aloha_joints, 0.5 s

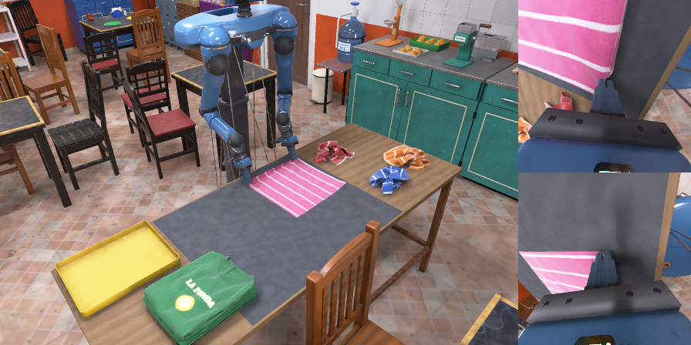R joints 10 -37 126 4 -66 -101, 293 -236 824, 39 0 -92, -92 0 -39, 2. L joints -45 -30 123 -17 -76 137, 288 95 825, 40 0 -92, -92 0 -40, 2. Torso joints 720. Base. Camera 1609 -1225 1981, -65 52 -56, 65 76 -3
[-0.789, -0.525, 2.145, -0.293, -1.333, 2.386, 0.02, 0.170, -0.651, 2.203, 0.078, -1.153, -1.758, 0.02, 0.720, 0.000, 0.000, 0.000]

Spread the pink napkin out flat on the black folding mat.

[-0.775, -0.522, 2.148, -0.285, -1.343, 2.369, 0.21, 0.172, -0.638, 2.206, 0.078, -1.174, -1.759, 0.21, 0.720, 0.000, 0.000, 0.000]
